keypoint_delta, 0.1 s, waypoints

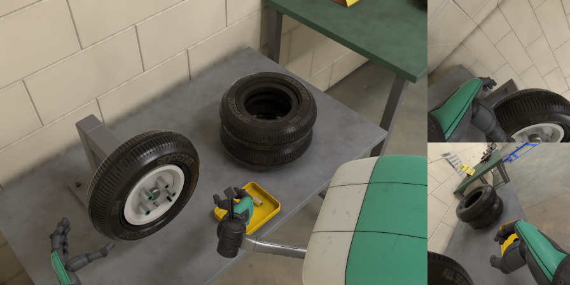R -9 1030 744, -52 44 73, 86 27 44, 31, tips 15 24 124, 24 70 125, 6 70 125, -10 40 66, -21 39 59. L -329 933 576, 48 1 88, 88 -1 -48, 96, tips 15 21 118, 21 -115 119, 4 -115 120, -13 -116 117, -28 -113 96. Base. Camera 1208, -3 74 67, 100 4 0

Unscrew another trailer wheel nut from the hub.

R481494477489460508488489503t500500500m500501499r500500500l501500499 L499499501501503498502502499t500499500i500500500m500501500r500500500l500501500 B500500500
